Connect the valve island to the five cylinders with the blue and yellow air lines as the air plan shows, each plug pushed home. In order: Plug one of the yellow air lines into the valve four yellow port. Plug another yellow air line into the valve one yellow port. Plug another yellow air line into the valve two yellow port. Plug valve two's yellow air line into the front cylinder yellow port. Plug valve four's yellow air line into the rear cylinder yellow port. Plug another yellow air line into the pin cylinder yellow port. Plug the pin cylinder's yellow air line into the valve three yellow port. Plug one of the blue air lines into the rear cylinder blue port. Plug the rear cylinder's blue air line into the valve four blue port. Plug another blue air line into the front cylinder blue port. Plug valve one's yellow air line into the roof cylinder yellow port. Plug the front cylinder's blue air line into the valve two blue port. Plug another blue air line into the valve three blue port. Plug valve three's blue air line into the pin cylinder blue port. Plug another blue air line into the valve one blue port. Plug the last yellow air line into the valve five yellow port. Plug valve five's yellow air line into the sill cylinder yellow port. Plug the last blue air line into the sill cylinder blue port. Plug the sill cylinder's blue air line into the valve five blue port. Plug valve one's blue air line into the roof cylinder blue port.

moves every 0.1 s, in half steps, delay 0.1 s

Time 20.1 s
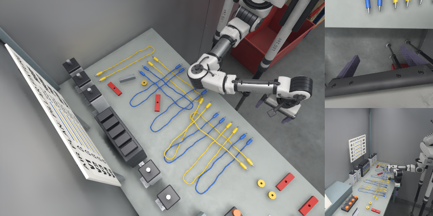C567 R604718335500600500421500561110e528693369

hold
B501502499
B505507495
B511515490
B516522485
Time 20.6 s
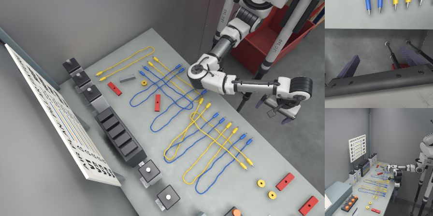C567 R603717333500600500421500561110e527693368

B521528481
B525533478
B528537476
B529540474
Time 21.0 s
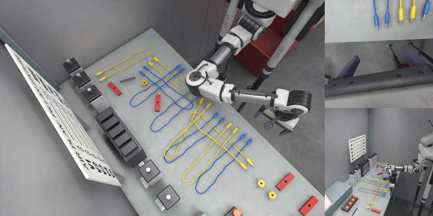C567 R599717320500600500425500566110e525693360

B530541473
B530540473
B529538474
B526535476
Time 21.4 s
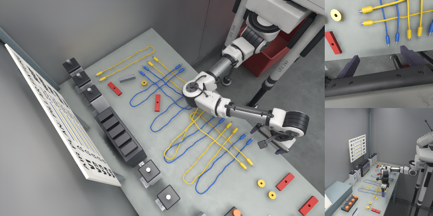C567 R592718301500600500430500571110e521693348

B523530479
B518524483
B513518488
B508511493
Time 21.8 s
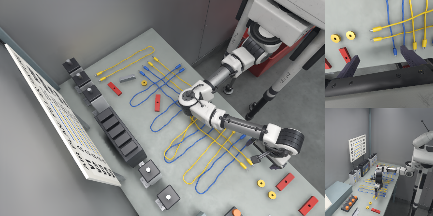C567 R585718289500600500434500575110e517693338

hold
hold
hold
hold
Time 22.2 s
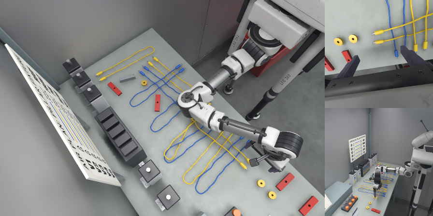C567 R584717287500600500435500576110e516693336

hold
hold
hold
R491500512498484502496e483474517
R483500523496464504489e468444536
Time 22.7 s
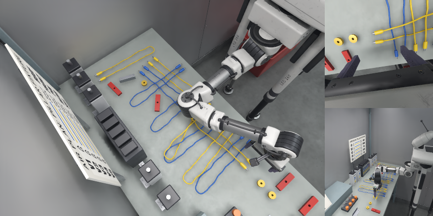C567 R584717287500600500435500576110e516693336

R472500537494444506500e455418560
R468500544492430506482e454406578
R465502550490424505500e455448584
R465500552488422503492e461498584
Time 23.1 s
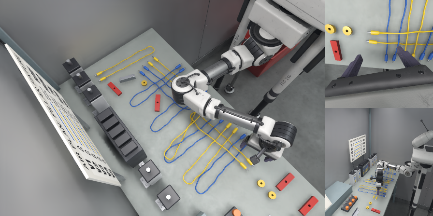C567 R579718294497600495412500547092e508678348

R465498550488420501500
R465500550488418501493
R465500550488420499500
R467500550488420497493
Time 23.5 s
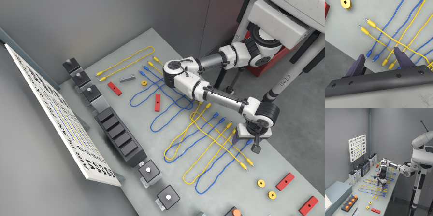C567 R572718305501599485400500492077e500682366

R467500550490420495500e489560600
R469502552490420493492e499562598
R469500554490420493500e505550594
R471500557492418492493e505528594
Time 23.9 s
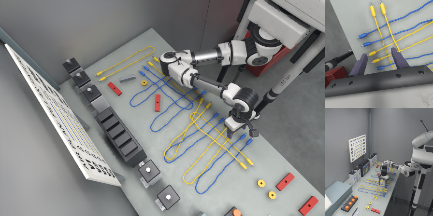C567 R565718315515597481421500439062e498695387

R471500557495418490500e507514587
R469500556495420488493e510506579
R469500558497420488500e508488569
R467502560499418488492e505460562
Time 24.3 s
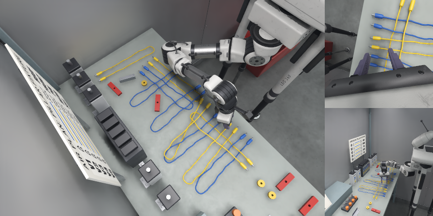C567 R559718327531594489468500405048e499699405

R467500562501418488500e503440552
R465500562503418488493e502422544
R465498562503420488500e502406532
R463502562505420488494e507398522
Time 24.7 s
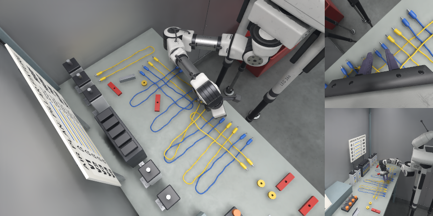C567 R552718340540591511526500403033e500688416

R463516562507424490500e509404513
R465534554506430492500e508424502
R476544535504454494500e506444494
R489546515502478498500e502464492
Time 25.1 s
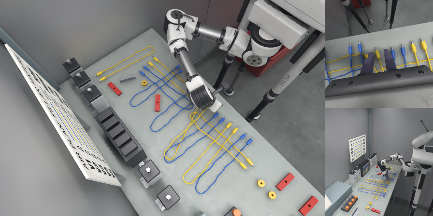C567 R544721353534587535572500430027e502670420

R496530506e502482494
R498512502500498502503
hold
hold
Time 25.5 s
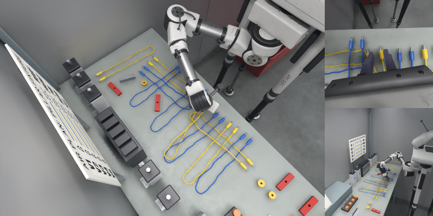C567 R542727355531586539578500438027e502665419

R500498498500500500496
hold
hold
hold
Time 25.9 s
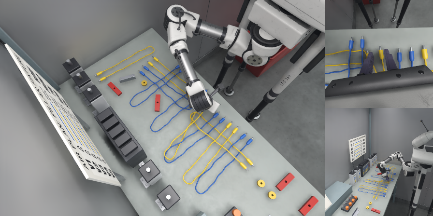C567 R542727355531586540578500438026e502665418

R500516498500504500500
R502532496500506500500
R502540496500506500500
R502538498498506500500e498520502
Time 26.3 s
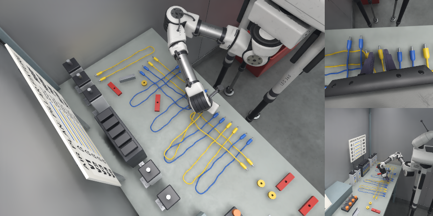C567 R543730355532586539577500436026e502667418

R500536500e500512500
R500528500500500500474e498508496
R500516500e498506494
Re498504500
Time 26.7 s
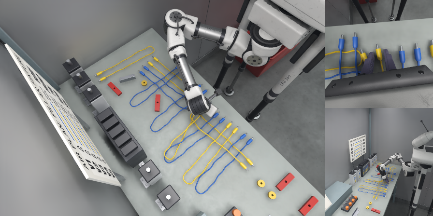C567 R543738354533586538576500435026e501670418

R500500500
hold
hold
R500498500500502500500
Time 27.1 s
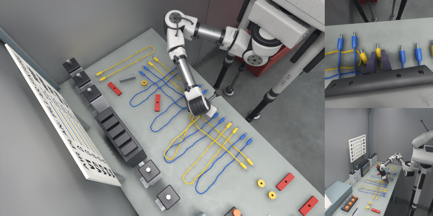C567 R543738354533586538576500435013e501671418

R498476498500504500500
R498448498500512500500
R496422492500536500500e518460535
R491410485500562500500e531446556
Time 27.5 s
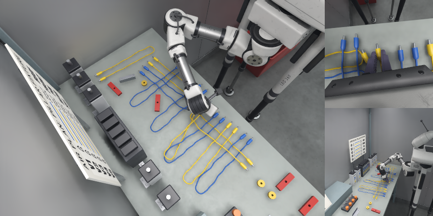C567 R542733354534587537573500432012e502669419

R473408475500580500500e539444564
R456410468500590498500e541454558
R442412461500592498500e537466552
R434414458500594500500e530488546
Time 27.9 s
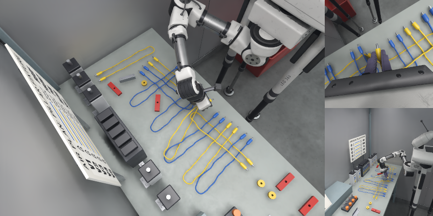C567 R536712348549587511521500402012e511656433

R430418458500594500500e526494539
R428426464500594500500e528494542
R427438472500594500500e526502539
R427452480498594500500e532496542
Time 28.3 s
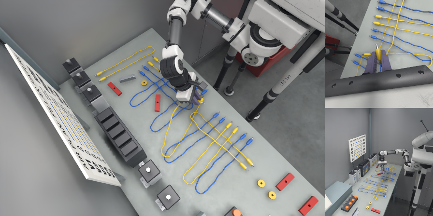C567 R524697341546587482463500407012e515655439

R424470490498592500500e538490544
R424486500500592500500e542488544
R425504512500594500500e548486545
R427520522500594500500e548492545
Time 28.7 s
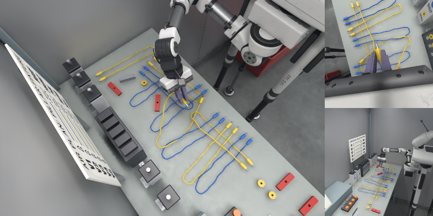C567 R508690338525587457413500450012e522654448

R426534528500592500500e548484539
R428542530500592500500e537486528
R430548528500590502500e519496515
R433554522500588502500e498508502
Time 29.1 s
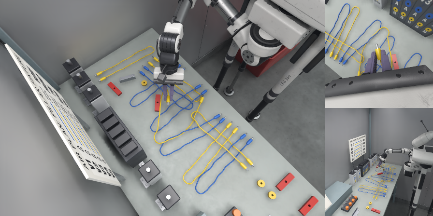C567 R492697343493587451401501515012e531651456

R433568512500582500500e475512481
R434576500500574500500e454526467
R439578485502554500500e442532459
R445570473502532500500e442530453
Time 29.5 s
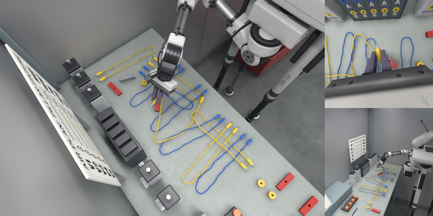C567 R478710346467586462426501568012e527654453

R453556471502514500500e454522458
R465542474
R481524485500502502500
hold
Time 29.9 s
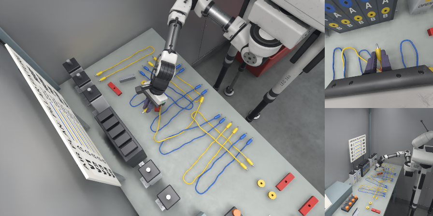C567 R468722340462587469437500578012e517659445

hold
hold
R489502489
R477504481
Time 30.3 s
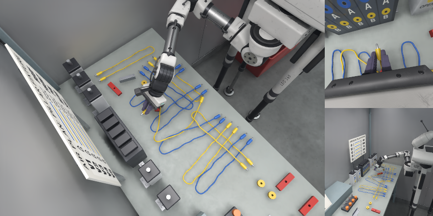C567 R468723340461586468438500578012e517660444

R469506474
R469506474e480502471
R469504474
R469504474
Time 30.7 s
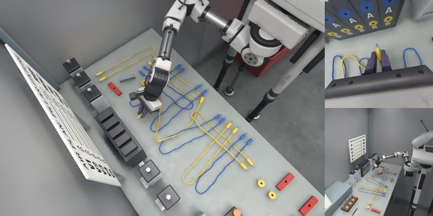C567 R462724335461587469438500578012e513662439

R467506476
R467506474
R467502474
R471500476500502500500e484500467
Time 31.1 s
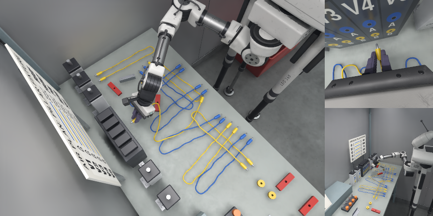C567 R455725330461587469437500578012e508664433

R475500481
R477498483500500500500
R479498485
R479500483
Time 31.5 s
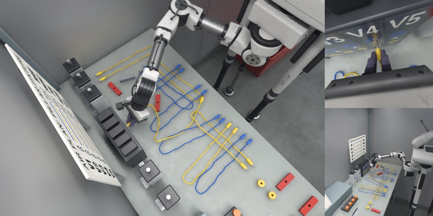C567 R450725326461587469438500579012e506664428

R483500487
R490500491
R496498496
R500498500
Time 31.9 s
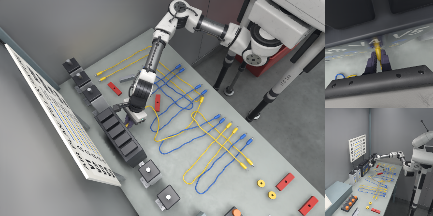C567 R449725324462588470438500578012e505665425

R502498500
hold
R502498500
hold
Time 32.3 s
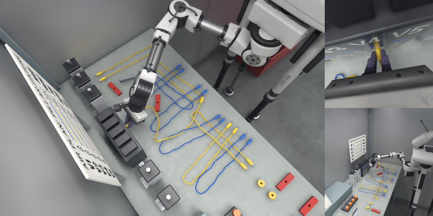C567 R449725324461587469438500578012e505665426

R502498500500500500515
R502498500500500500513
hold
hold
R500498502
